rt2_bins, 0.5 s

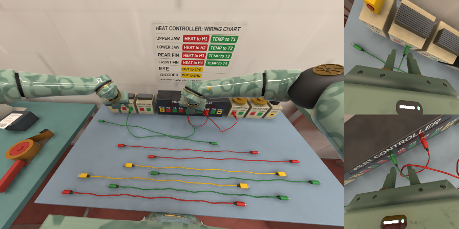R 575 -75 102, 42 -10 -90, -25 -97 -1, 30. L 592 302 101, 44 8 -90, 22 -98 2, 30. Base. Camera 141 5 535, 68 4 -73, 6 -100 0

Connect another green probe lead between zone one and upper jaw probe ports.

0 100 105 135 128 126 55 184 118 158 136 127 129 185 186 128 128 128
